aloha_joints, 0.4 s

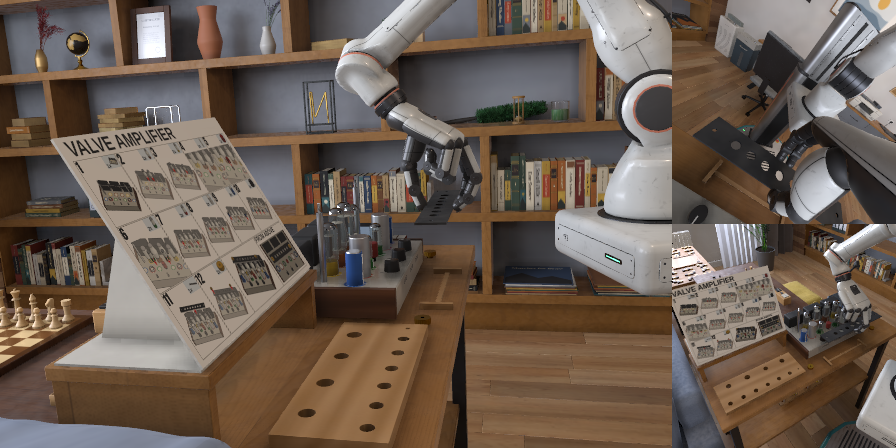R joints 27 19 110 -37 107 142, 372 -197 958, 0 0 -100, -93 36 0, 48, tips 21 34 176, 34 103 178, 9 103 178, -14 60 80, -31 60 72. Torso joints 533. Base. Camera 700 1028 1178, -10 -98 -20, -99 12 -6
[0.470, 0.328, 1.915, -0.652, 1.864, 2.470, 0.35, 0.021, 0.034, 0.176, 0.034, 0.103, 0.178, 0.009, 0.103, 0.178, -0.014, 0.060, 0.080, -0.031, 0.060, 0.072, 0.533, 0.000, 0.000, 0.000]

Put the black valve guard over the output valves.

[0.456, 0.412, 1.672, -0.773, 2.097, 2.342, 0.24, 0.024, 0.062, 0.169, 0.032, 0.089, 0.175, 0.008, 0.090, 0.173, -0.014, 0.060, 0.079, -0.031, 0.060, 0.072, 0.533, 0.000, 0.000, 0.000]
